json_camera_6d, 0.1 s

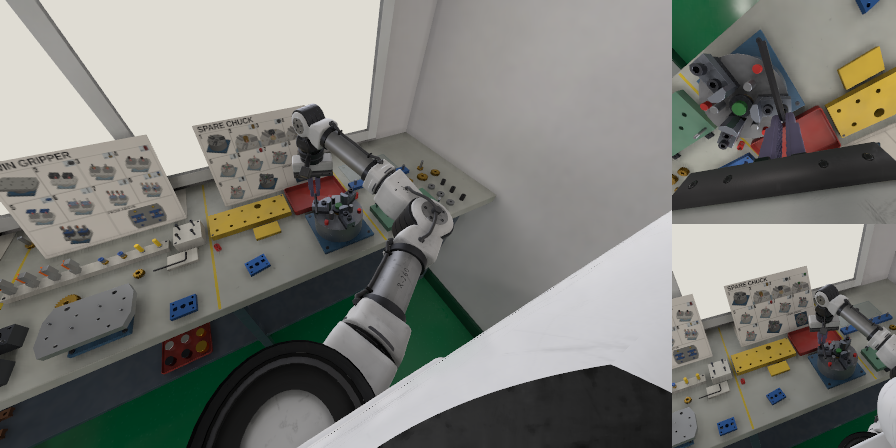R -67 -103 713, 0 66 75, -99 9 -8, 7. Base. Head -26 49. Camera 1476, 0 -66 -75
{"arm": {"position": [-0.067, -0.103, 0.713], "rotation": [0.117, 0.744, -0.658, -0.993, 0.088, -0.077], "gripper": 0.007}, "base": [0.000, 0.000, 0.000], "head": [-0.450, 0.849]}

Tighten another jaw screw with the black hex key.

{"arm": {"position": [-0.067, -0.101, 0.715], "rotation": [0.134, 0.743, -0.656, -0.991, 0.101, -0.089], "gripper": 0.000}, "base": [0.000, 0.000, 0.000], "head": [-0.450, 0.849]}
